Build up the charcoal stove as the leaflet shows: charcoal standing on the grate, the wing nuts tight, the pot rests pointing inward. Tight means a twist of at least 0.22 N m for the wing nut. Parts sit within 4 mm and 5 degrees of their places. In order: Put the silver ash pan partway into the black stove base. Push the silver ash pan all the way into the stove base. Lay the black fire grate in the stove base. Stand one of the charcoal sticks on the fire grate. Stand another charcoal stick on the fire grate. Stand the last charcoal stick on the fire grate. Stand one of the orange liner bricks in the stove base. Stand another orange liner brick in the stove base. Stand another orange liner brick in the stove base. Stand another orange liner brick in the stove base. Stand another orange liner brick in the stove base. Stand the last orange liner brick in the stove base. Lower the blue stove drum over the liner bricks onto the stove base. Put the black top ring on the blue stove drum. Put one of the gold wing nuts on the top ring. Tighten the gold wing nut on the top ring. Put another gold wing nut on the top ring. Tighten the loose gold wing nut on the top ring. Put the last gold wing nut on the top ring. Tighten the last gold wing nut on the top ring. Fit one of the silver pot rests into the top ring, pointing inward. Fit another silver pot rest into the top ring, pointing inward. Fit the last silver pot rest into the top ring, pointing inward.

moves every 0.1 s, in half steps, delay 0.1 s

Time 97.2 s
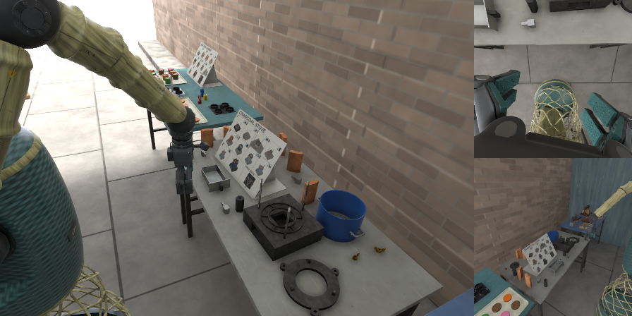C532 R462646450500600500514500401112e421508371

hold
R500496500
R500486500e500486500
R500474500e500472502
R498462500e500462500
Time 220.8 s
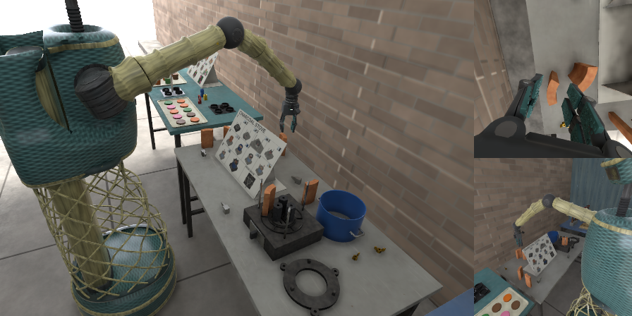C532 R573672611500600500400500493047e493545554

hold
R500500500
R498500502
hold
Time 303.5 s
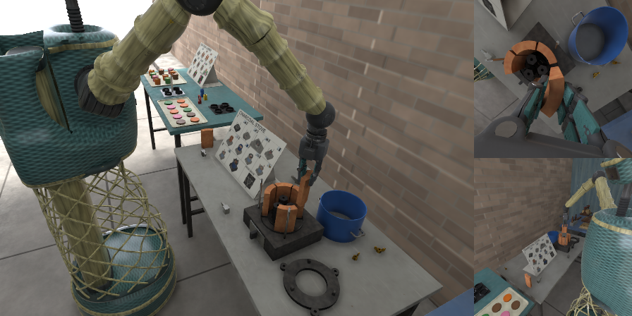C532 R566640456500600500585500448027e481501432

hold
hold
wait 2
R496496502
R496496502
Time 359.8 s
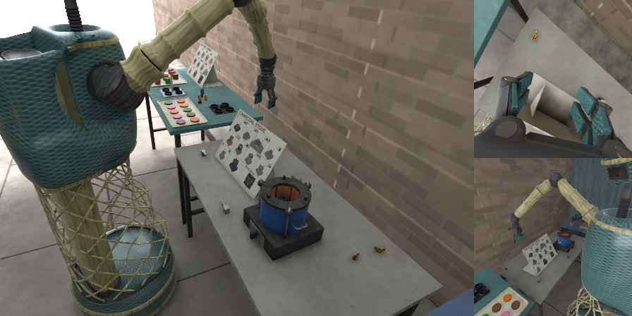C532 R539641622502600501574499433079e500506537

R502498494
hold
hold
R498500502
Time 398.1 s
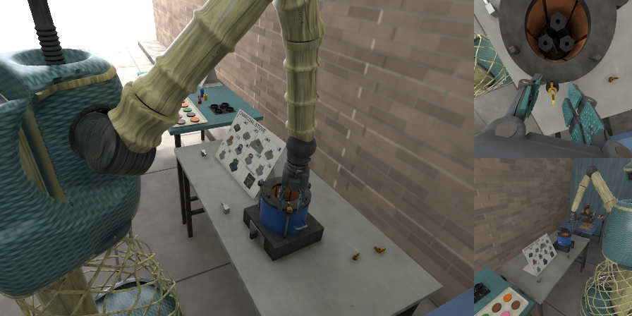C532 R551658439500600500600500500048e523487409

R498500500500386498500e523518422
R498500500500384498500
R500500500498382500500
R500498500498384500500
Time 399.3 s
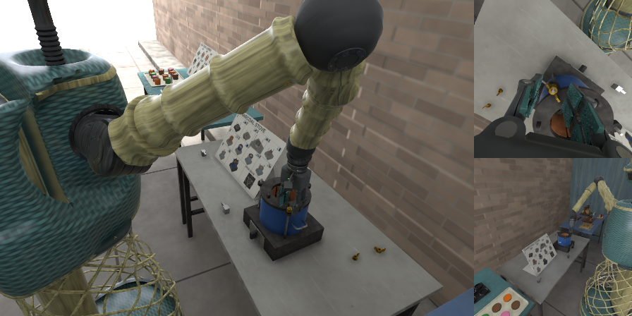C532 R551658439500600500421500562048e535509362

R498500500500462500500
hold
hold
R500498502500500500500
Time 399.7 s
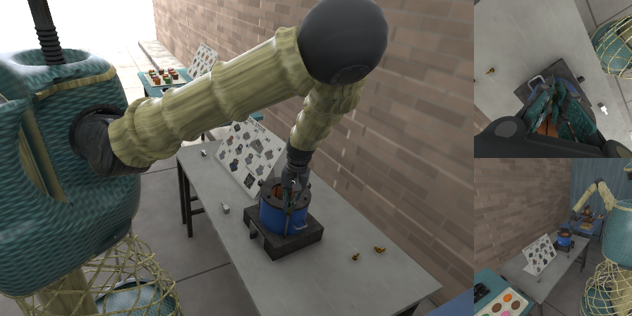C532 R551658439500600500407500538008e536513357

hold
R498500500500524500500e498494508
R498500500500566500500e494480524
R498500502500594500500e491468540
R498498502500604500500e489462548
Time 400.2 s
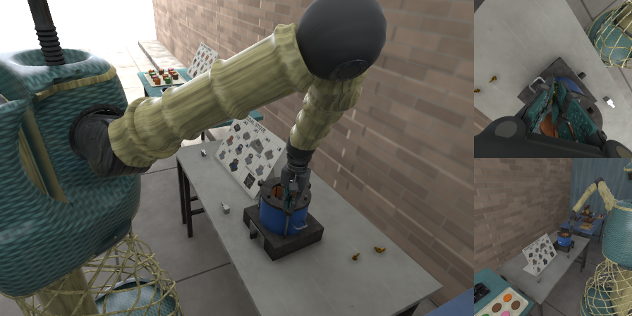C532 R551658439500600500418500558008e536511360

R498498502500606500500
R498498500500608500500e485458560
R498498502500610500500
R498498502500614500500e481456576
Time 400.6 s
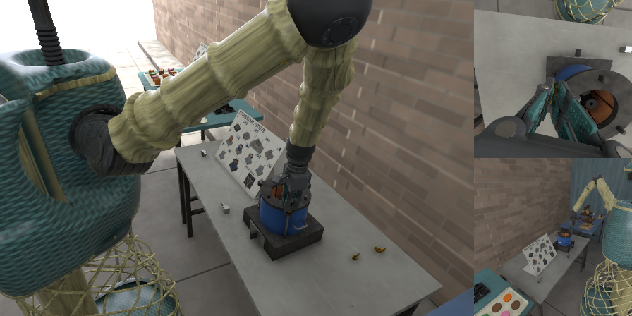C532 R551658439500600500485500599009e533502372

R500498502500618500500
R500498500500618500500
R500498500500618500500
R500498500500618500500
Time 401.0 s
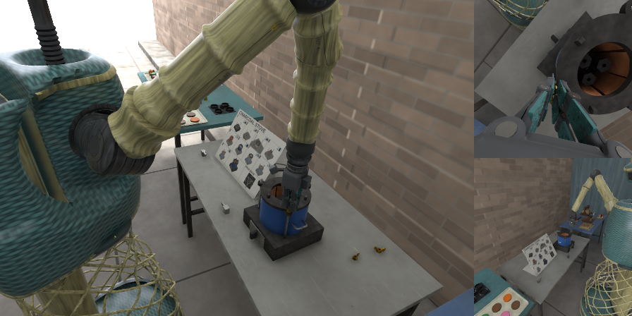C532 R551658439500600500567500574009e528493390

R500500500500618498500
R500500500500618498500
R500500500500618500500
R500498500500616500500
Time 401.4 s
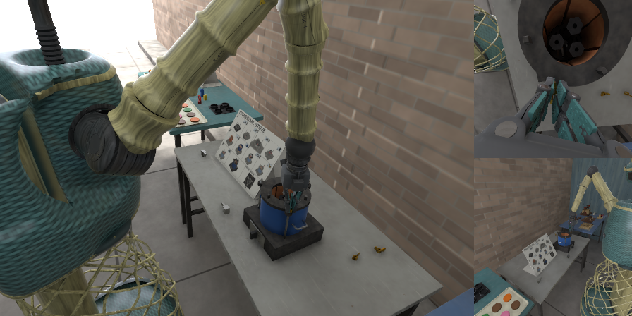C532 R551658439501600500600499493008e522487409

R500498500500616500500
R498500500500616500500
R498500500500616500500
R498500500500618500500
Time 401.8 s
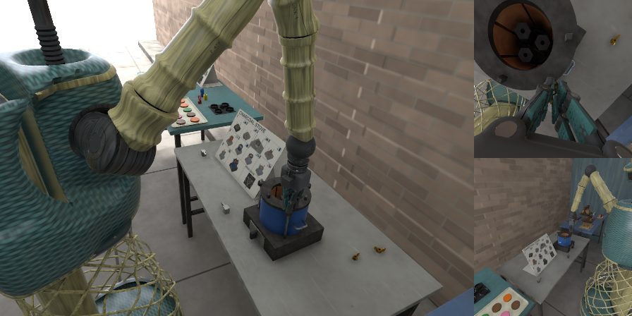C532 R551658439500600500558500418008e519485422

R498500502500618500500
R500500502500616500500
R500498502500616500500
R500498502502616500500
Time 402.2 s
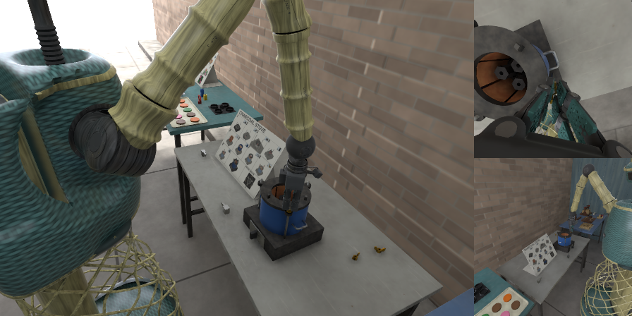C532 R551658439500600500472500404009e515486433

R500500500502616498500e483504540
R498500500500616500500
R498500500500612500500
R500500502500572500500
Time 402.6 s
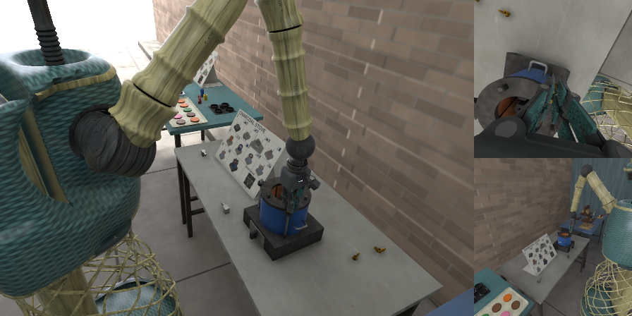C532 R551658439500600500404500472009e510487447

R500500500500526500500
hold
hold
hold
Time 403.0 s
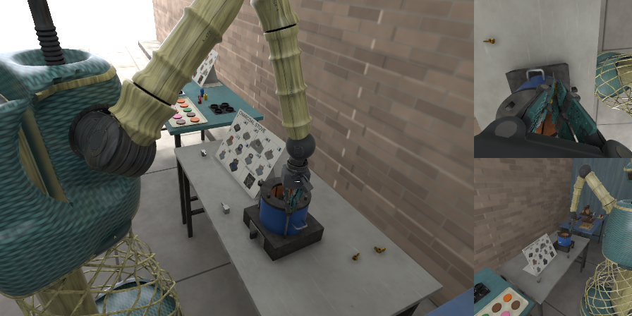C532 R551658439500600500400500494008e509488448

hold
R498498500500450500540
R498498500500400500500
R500500500500384500500
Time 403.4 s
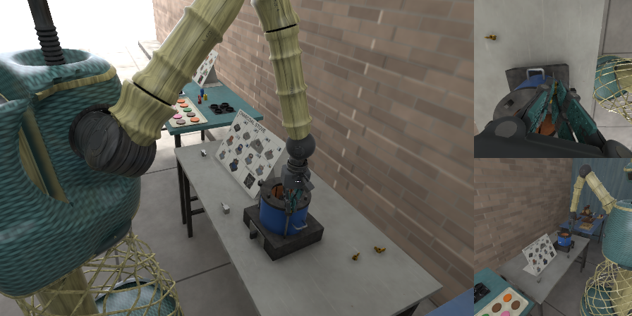C532 R551658439500600500402500478008e510487446

R500500500500382500500
R500500502500382500500
R498498502500384500500
R500498500500384498500
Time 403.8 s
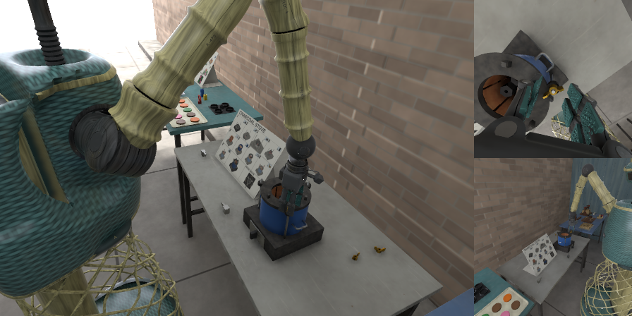C532 R551658439500600500456500410048e514486434

R500500500500384498500
R498500500498384500500
R498498500498382500500
R500498500500384500500e519504444
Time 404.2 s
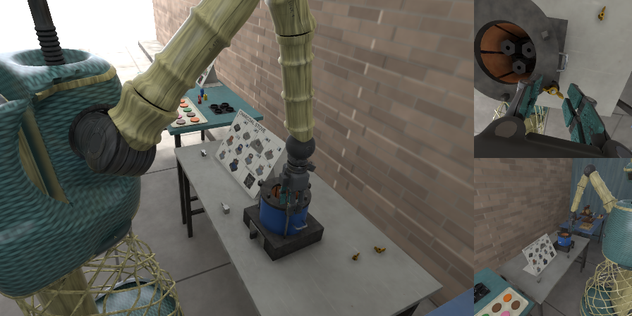C532 R551658439500600500543500410048e518485424

R500500500500392500460
R500500500500434500460
R500500502500478500460
R498498502498498500466
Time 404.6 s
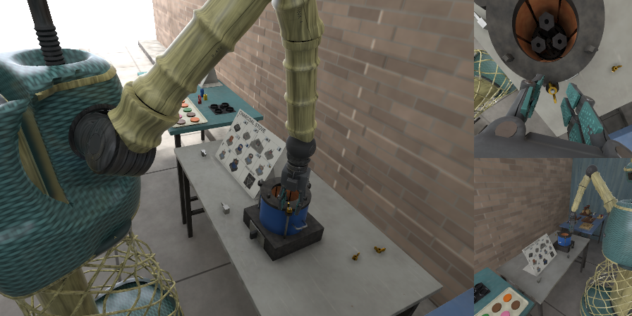C532 R551658439500600500592500462034e521486414

hold
hold
R498500498500508500500
R498500498500544500500
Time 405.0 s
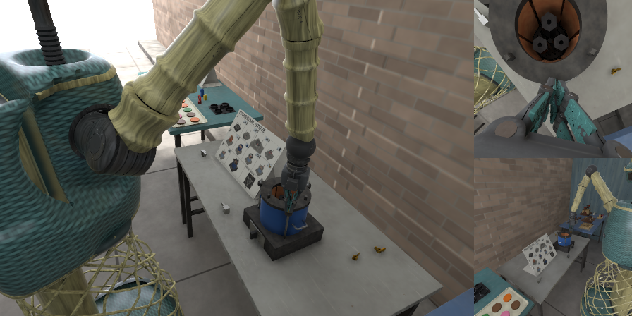C532 R551658439500600500593500463003e521486414

R498500498500582500500
R498500500500600500500
R498500500500598500500
R498500500500562500500
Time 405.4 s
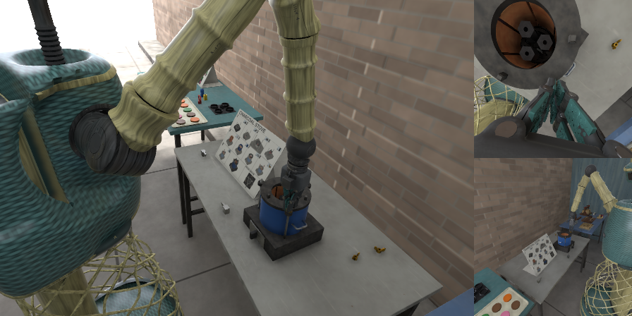C532 R551658439500600500564500423003e519486420

hold
hold
R496500502500502500514
R496500502500502500512
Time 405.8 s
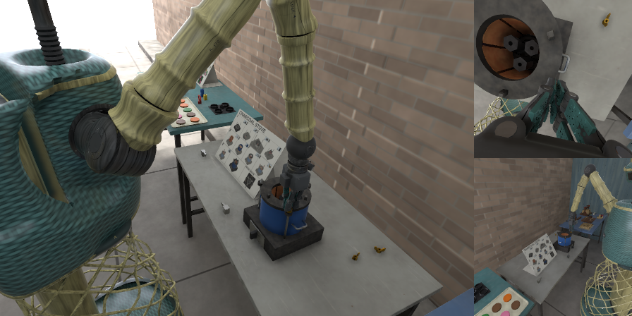C532 R551658439500600500542500409003e518485423

hold
hold
R500500498
hold
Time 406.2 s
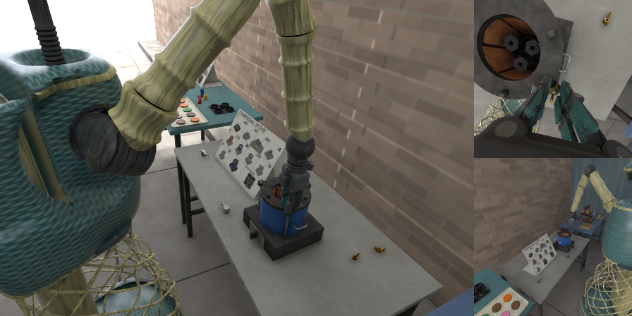C532 R551658439500600500541500409018e518486424

hold
hold
R502480500
R510462498500500500506
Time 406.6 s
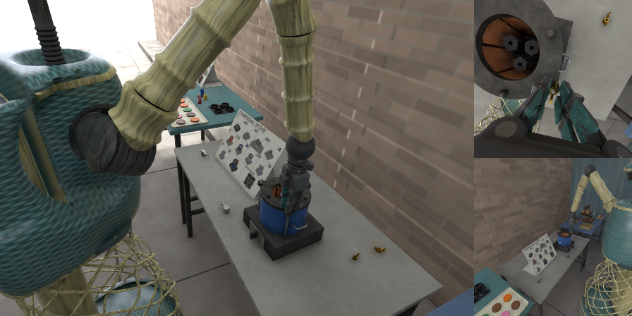C532 R551658439500600500541500409018e518486424

R536458495500498500500e484482468
R566470493500496500500e507498464
R594500491498494500500e538524471
R610530492498494500500e562550479
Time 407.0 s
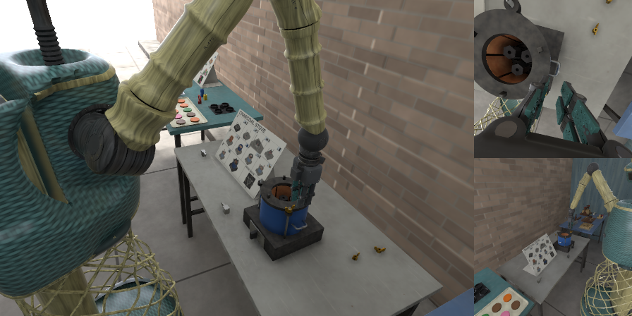C532 R561650438500600500543500410024e516482417

R608556494500494500500e576570487
R598570493500494498500
R592576491500494498500
R592576491500494498500
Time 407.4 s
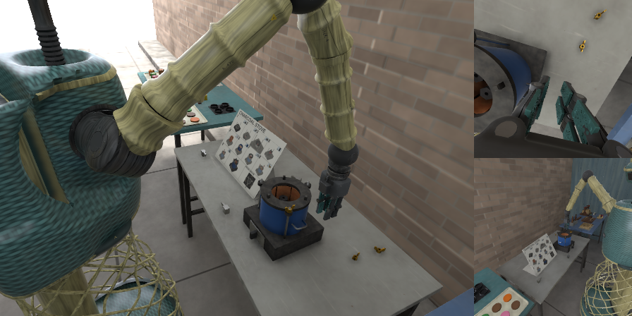C532 R587665436500600500547500412024e535501414

R596576491500492498500
R594576491502492498500
R586572493502494498500
R574564493500496498500
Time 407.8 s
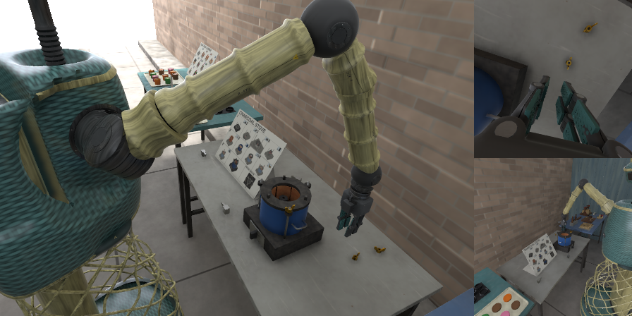C532 R607682434499600500552500415024e549521410

R558552497500496496500
R542542499
R524530498
R512520500
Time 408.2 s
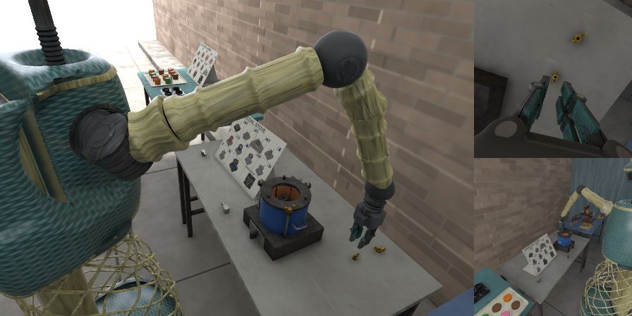C532 R617691433500600500553500415024e554531410

R506510502
R502504502
R500500504500498500500
hold
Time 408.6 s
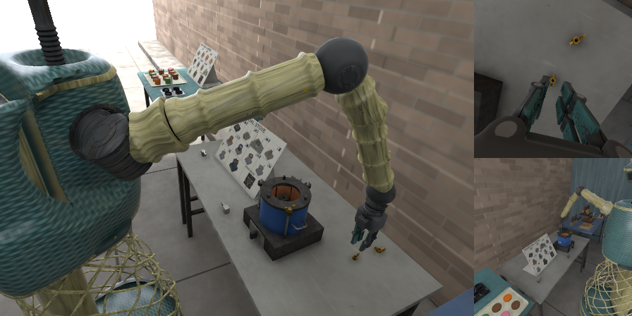C532 R619693433500600500554500416024e556535410

hold
R498498498
hold
hold
R498514500
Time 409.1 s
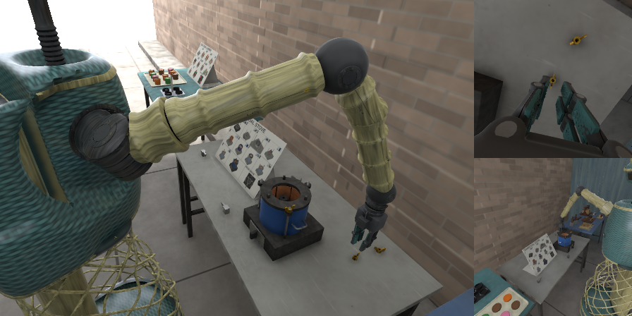C532 R619693433500600500554500416024e556535410

R498530500
R500544500
R500550498
R498548498
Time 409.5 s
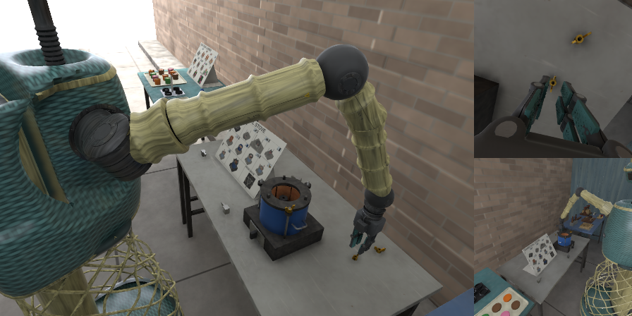C532 R619700433500600500554500416024e558542411

R498540502502498498500
R498526502
R498516500500500500500
R498508500
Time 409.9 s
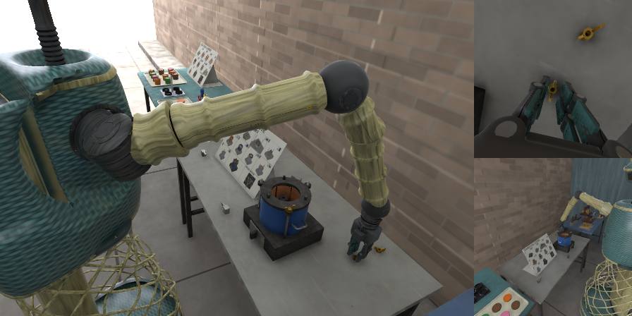C532 R619708433501600500555500416024e560547412

hold
R498498502
hold
hold
hold
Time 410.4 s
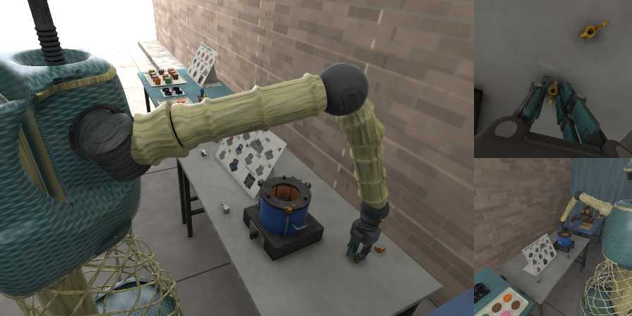C532 R618709433500600500555500416024e560548412

R500500500500500500476
hold
R498498500
hold
hold
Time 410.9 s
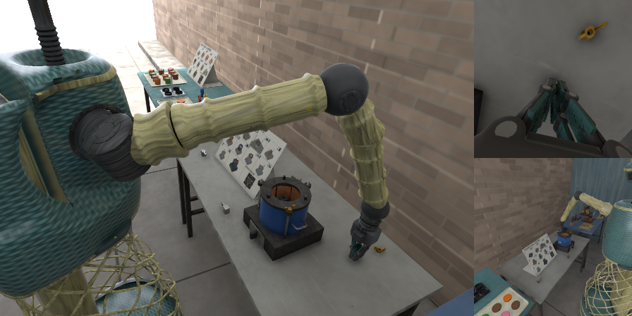C532 R618709433500600500555500416003e560548412

hold
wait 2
R498480502500496500500
R496462504500490500500
R486450510500474500500
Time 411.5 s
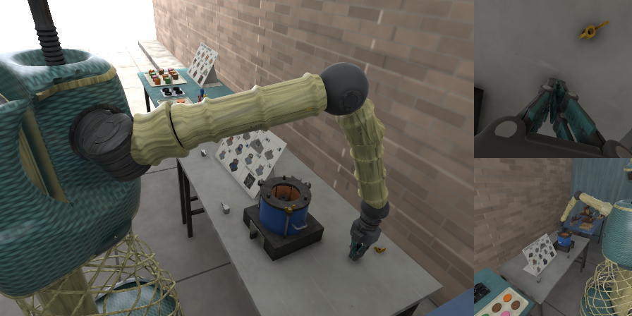C532 R618708433500600500556500417003e560547412

R478446516500456500500
R470446522500442500500
R466448524498432500500
R466448526498426500500
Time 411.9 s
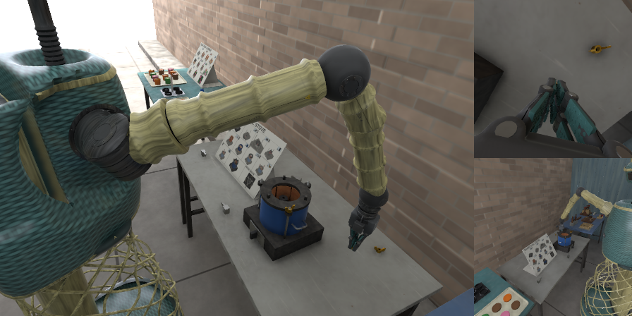C532 R614697436500600501578500437003e557537408

R466446526500426500500e485462460
R464446525500426500500e485464454
R462448525500426502500e485466460
R464448527500426502500e485470464
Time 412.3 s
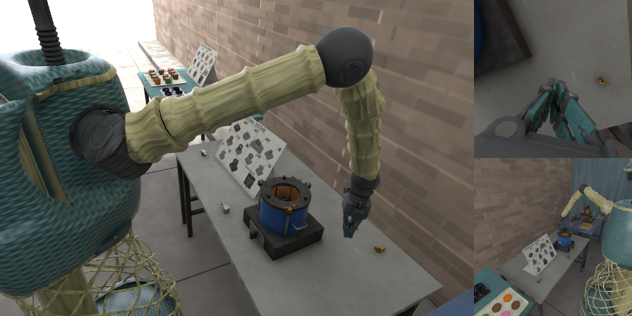C532 R606685441501600500599499489003e553527401

R462448529500426500500e485472460
R462446527500426500500
R464446525498428500500
R466446526498428502500
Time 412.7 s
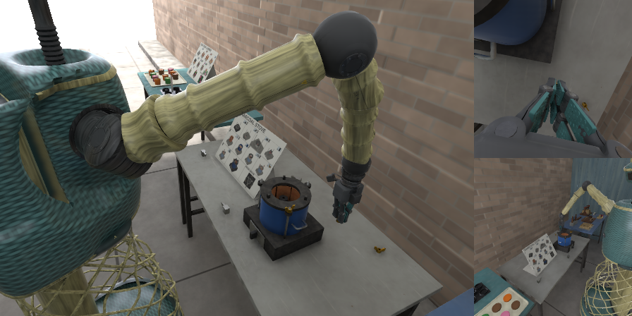C532 R598674447501600501590499544003e549521392

R464446527500426502500
R464448525500426500500
R464450525500428500500e491494456
R464450527500426502500e493500454
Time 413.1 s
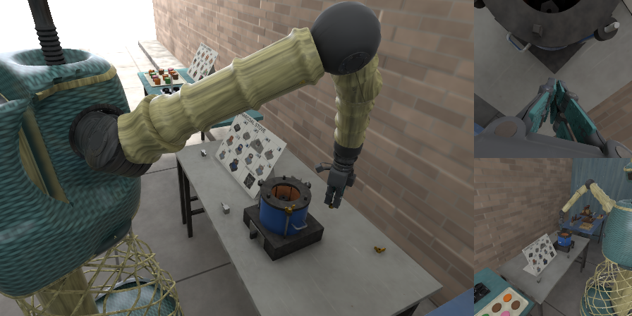C532 R591662453501600500552499586003e546516384

R464454525500426502500e493502462
R462464527500424500500e496506470
R460476529500420500500e502512476
R462484529500420500500e506516484
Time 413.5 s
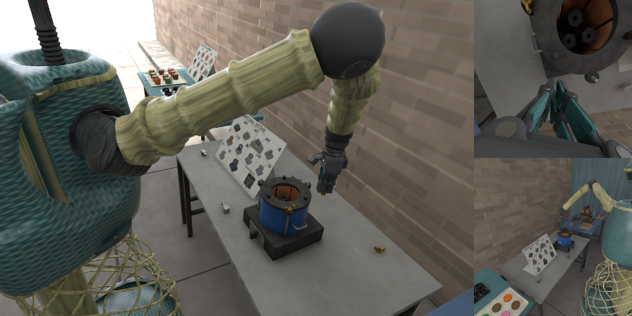C532 R583653459500600500497500600003e545516375

R462488527500420500500e508518488
R464490525500426500500e508516490
R468492522500434500500e506514494
R472496520500446500500e506514498
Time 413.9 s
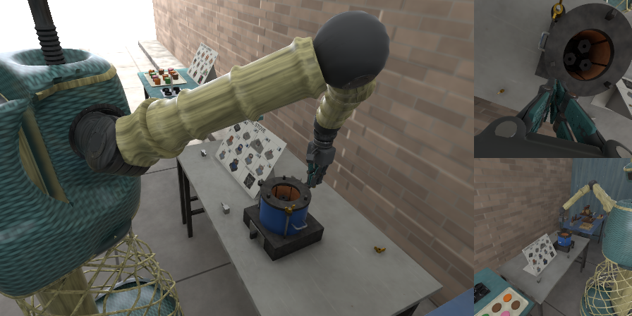C532 R574650464501600500441500581003e546519373

R476500516500458502500
R484502512500470502500
R492504506500482500500
R496504504500492500500
